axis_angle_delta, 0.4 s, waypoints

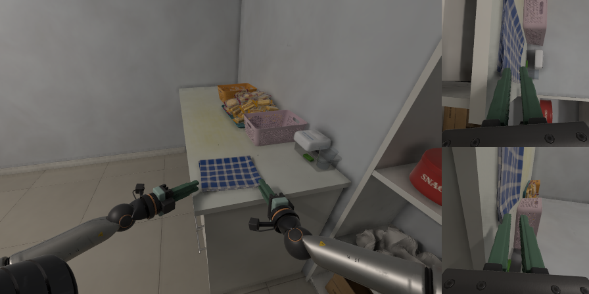R 570 168 791, 73 66 -18, 14 12 98, 13. L 448 361 789, 95 -25 -19, 19 -1 98, 13. Head 32 33. Camera 115 48 1238, 71 45 -54, 53 -85 0

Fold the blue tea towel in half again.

right position: -4.1 -3.6 3.4; rotation: 0.22 0.93 0.31 0.1; gripper: 4.0
left position: -0.6 4.6 3.3; rotation: -0.08 -0.47 0.88 13.1; gripper: 4.0
head: -0.1 0.0
